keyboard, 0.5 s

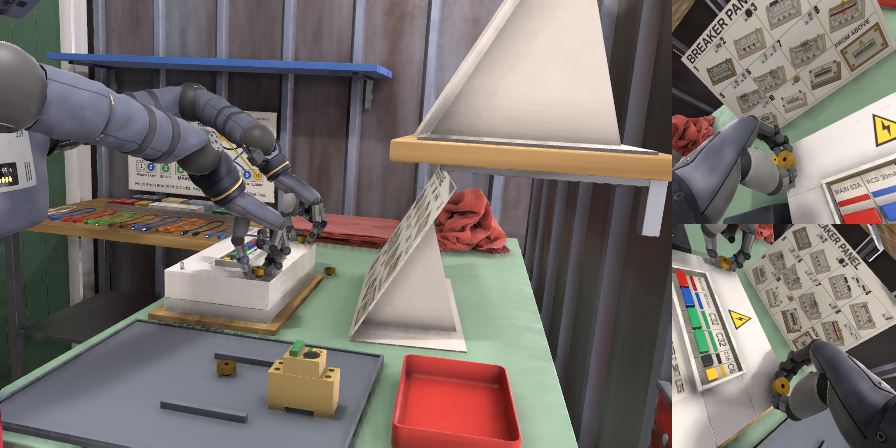R -117 268 952, 1 100 0, 91 -1 41, 18, tips 15 28 124, 23 61 125, 6 63 125, -10 43 56, -22 42 51. L -61 270 1217, -1 100 0, -100 -1 9, 19, tips 16 -31 124, 24 -65 125, 6 -65 125, -10 -43 56, -22 -42 51. Base. Camera 1192, 1 19 98, 100 -5 0

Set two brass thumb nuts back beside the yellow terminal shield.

R> d2 w1 e37 x15 L> d1 w2 e37 x15 thumb 0 -3 -1 index 0 1 0 middle 0 1 -1
